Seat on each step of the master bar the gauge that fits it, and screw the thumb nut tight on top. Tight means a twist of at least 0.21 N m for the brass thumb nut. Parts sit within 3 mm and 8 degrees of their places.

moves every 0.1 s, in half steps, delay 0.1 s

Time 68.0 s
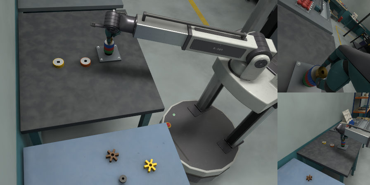C552 R497726511499600500508500600013t514523622i515568623m506534583r492531575l483531565e524676483

R500500498500394498500
R498500498500384500500t500498500i500502500
R498500498500384500500
R498500498500384500500
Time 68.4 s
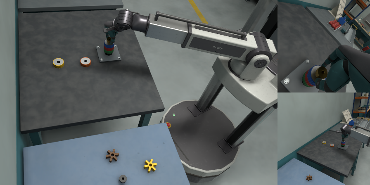C552 R497726511501600500435501576016t514521622i515569623m506535583r492531576l482531566e542677491

R498500498500382502500t500501500i500503500m500500501r500500501l500501502
R498498500498382502500t501503500i500499500m500502503r500500502l500501505
R498498500498384502500t501507500i500496500
R498498498498384502500i500496500m500501502
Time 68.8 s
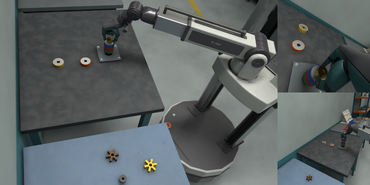C552 R497726510501600501400501504014t515523622i515569623m506536586r492531578l482532569e548677508

R498500498498382502500t500501500i500496500
R498500498498390502500t500504499
R496498499498428502500t500509498i501492499m500499497r500499497l501500498
Rt501514496i502488498m500498496r500499496l501499496
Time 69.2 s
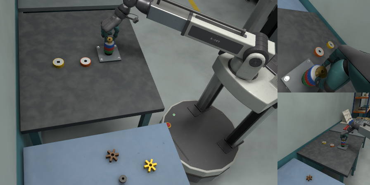C552 R497726510500600501422500438013t516523623i515566623m506536586r492531578l482532569e540676523

Rt500515496m500498496r500499496l502499496
Rt499516496i502488498m500498496r500499496l502499496
R498500498498506500500m500498496r500499496l502500496
R498500500498546498500m500499496r500499496l501499496
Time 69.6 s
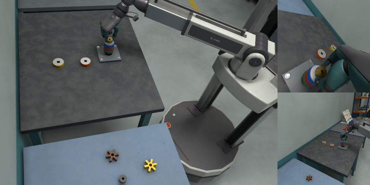C552 R497726510500600500422500437010t516524623i516566623m506533580r492530573l484531564e540677523

R498502500500588498500m500499496r500499496l501499496
R500502500500610498500m501499496r500499496l500500497
R500500500502614500500t502516496m501499496r500499496
R498500500502616500500m500499496r500499496l500501499
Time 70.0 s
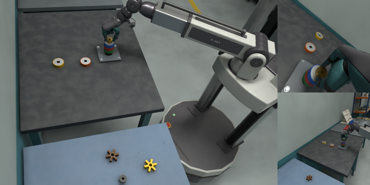C552 R497726511502600498400502504009t513525622i516566623m507532575r492528569l484530559e548677509

R498500500504616501500
R500500500504616499500t504515496m500500497r500500497l500501498
R500500500504616499500
R500500500502616498500
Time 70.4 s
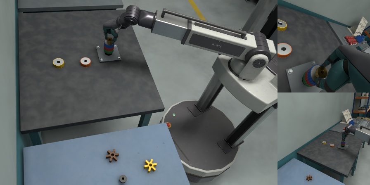C552 R497726511500600498435502576009t514524623i516565623m507532572r492528566l483531557e542677492

R500500500502616498500t502512497i500491498m500500499
R498500498503616496500t501504499i500497499
R498498498503602496500t500501500i500501500m500500501r500500501
R498500498503524496500t501500500m500500501
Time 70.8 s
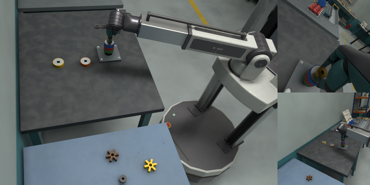C552 R497726511499600499509501600011t513523623i516566623m507532571r492528565l483531556e524676484

R498500498501440496500t501499500i500501500
R500500498500394498500i500501500
R498500498500384500500t500497499i501503500
R498500498500382500500t500495499i500507500m500501503r500500503l500499504
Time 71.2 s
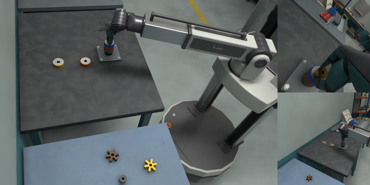C552 R497726511501600499453501588014t514521622i516568623m507532572r492528566l483531556e537677488

R498500498498382500500t500497500i499506500m500500506r499501506l499500505
R500500498498382502500t501501500i499503500m499502510l499500509
R500500498498384502500t501504500i500493499m499504512r499503508l499502511
R498500498498384502500t501507500
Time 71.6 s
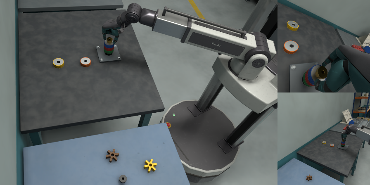C552 R497726511502600500403502524018t515520622i515572623m506534583r491530574l482531566e548677503

R498500498498382502500t500509500i500494500r500502504
R498498498497382504500t500505500i499502500
R498498498495398503500t500502499i500499500r500500499
R496498499498474502500t500507498i501494499m500499497r500499497l501499498
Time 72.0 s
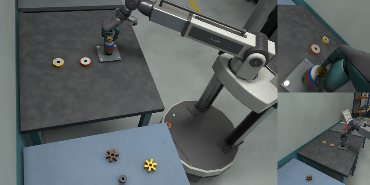C552 R497726510501600500414501448014t516524623i515569623m506536587r491532578l482532570e542677521

R496500499498558500500t500512496i501489498m500498496r500499496l501499496
R500500498500604500500i501491498m500498496r500499496l502499496
R500500498500614500500t503514496i501490498m500498496r500499496l502500496
R498500498502616500500m500498496r500499496l501500496
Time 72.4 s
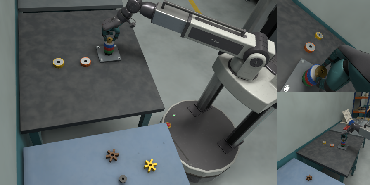C552 R497726511501600499400501503010t514525622i515567623m506534582r491530574l483531565e549677509

R496498499502616500500t504512497m500499496r500499496l501499496
R496498499502616500500m501499496r500499496l501499496
R498498500502616498500m501499496r500499496l500500496
R498498498505618497500m500499496r500499496l500500497
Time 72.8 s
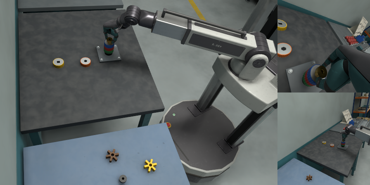C552 R497726511500600498435502576010t514524622i515566623m507533577r492529570l484531560e543677492

R496498497505618497500m500499496r500499496l500500498
R496498497502616498500m500499496r500500496
R498498500502608498500
R498498500503570496500t505514496m500500497r500500497
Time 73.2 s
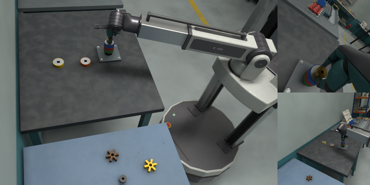C552 R498726511499600499511501599009t513524622i515566623m507532573r492529566l483531557e524677484

R496498499501528496500
Rt506514496m500501498r500500497
hold
Rt505510498i501493499m500500499r500500498
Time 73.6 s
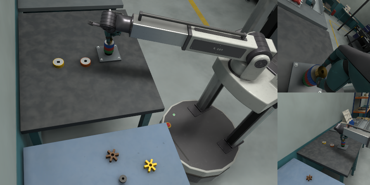C552 R498726511500600499523501597010t513525622i515567623m507533570r492528565l483531557e520677484

Rt501503500i500498500m500499500r500500499l500500501
R496496499500492498500t500499500i500501500m500499501r500500501l500500501
R498496500500454498500m500500501l501500500
R498500500498412500500l501500500
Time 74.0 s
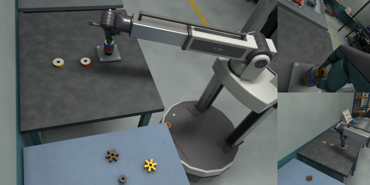C552 R497725511501600500510500599012t513523622i515568623m507532571r492528566l483530557e522676484

R502500500498390500500t500499500i500501500
R502500498500384500500t500498500i500503500
R502500498500384502500t500495500i500506500m500501503r500500503l500500502
R500500498498384502500t501496500i500506500m499502506r499501505l499501508
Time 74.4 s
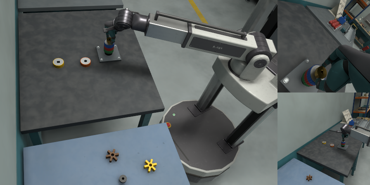C552 R497726511502600499435502576016t513520622i515571623m507532572r492528567l483530557e542676491

R500500500498382502500t502498500m499501506l499500507
R500500500497382504500m499502510r500501503l499501509
R500498500497384504500i500501500r500501503
R498498502495390503500i500501500m500503505r500501503l500502506
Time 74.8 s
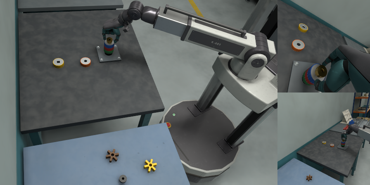C552 R498726511502600500400502504022t515518622i515575623m506535582r492530573l482531567e549677509

R495498503486426499500m500501503r500501503l501501502
R495498503475464493500m500501503r500501503l501501502
R495500503470484488500l500501502
R495502503468488486500
